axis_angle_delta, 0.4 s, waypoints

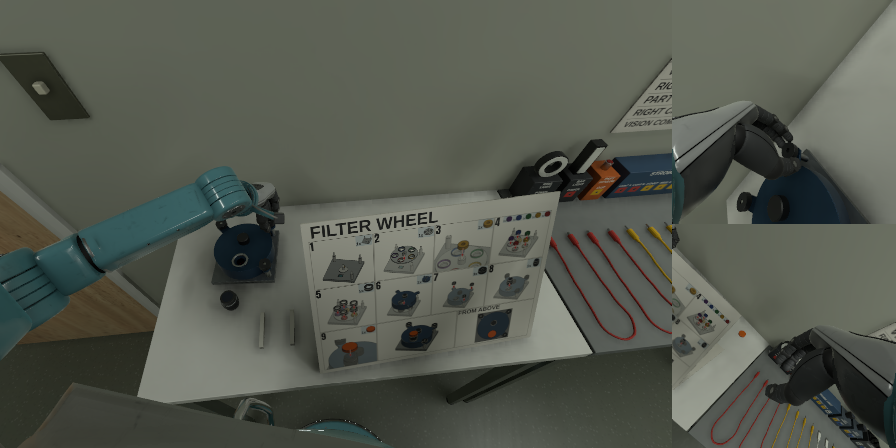R 467 -438 343, 0 0 -100, 92 39 0, 34, tips 15 22 125, 24 72 125, 6 71 125. L 525 244 71, 0 0 -100, -100 -8 0, 26, tips 15 -26 124, 24 -68 125, 7 -67 125. Base. Head 10 52. Camera 121 14 621, 60 11 -79, 18 -98 0

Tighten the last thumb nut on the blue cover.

right position: 0.0 0.0 0.0; thumb: 0.0 0.0 0.0; index: 0.0 0.0 0.0; middle: 0.0 0.0 0.0
left position: 0.1 0.0 0.0; rotation: 0.01 0.00 1.00 49.6; gripper: 2.7; thumb: 0.0 0.0 0.0; index: 0.0 0.0 0.0; middle: 0.0 -0.1 0.0
base: 0.0 0.0 0.0
